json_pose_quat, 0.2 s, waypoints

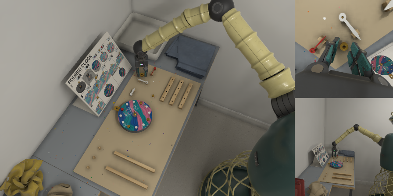R 773 -587 41, 0 0 -100, 98 20 0, 36. Base. Camera 616 369 1336, 7 -51 -86, -99 -11 -1
{"arm": {"position": [0.773, -0.587, 0.041], "rotation": [0.002, 0.634, 0.773, -0.001], "gripper": 0.036}, "base": [0.000, 0.000, 0.000]}

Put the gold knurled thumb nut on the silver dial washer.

{"arm": {"position": [0.775, -0.587, 0.029], "rotation": [0.002, 0.634, 0.773, 0.000]}}
